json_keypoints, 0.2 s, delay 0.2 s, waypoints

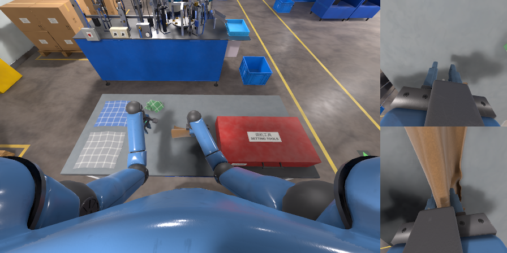R 532 -21 838, 11 0 -99, 99 -1 11, 30. L 522 280 901, 3 0 -100, 94 -34 3, 30. Base. Head 0 58. Camera 100 0 1616, 53 0 -85, 0 -100 0
{"right": {"points": [518.7, -21.3, 957.2, 507.6, -20.8, 835.1, 556.9, -21.1, 840.7]}, "left": {"points": [517.7, 280.2, 1021.3, 545.2, 271.8, 902.1, 498.1, 289.1, 900.6]}, "base": [0.0, 0.0, 0.000], "head": [-0.001, 1.013]}

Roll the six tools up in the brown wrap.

{"right": {"points": [499.1, -21.2, 971.7, 504.2, -20.9, 850.4, 540.4, -21.1, 857.5]}, "left": {"points": [517.2, 280.8, 1021.9, 544.5, 271.6, 902.7, 497.3, 289.0, 901.2]}, "base": [0.3, 0.1, 0.000], "head": [0.012, 1.012]}
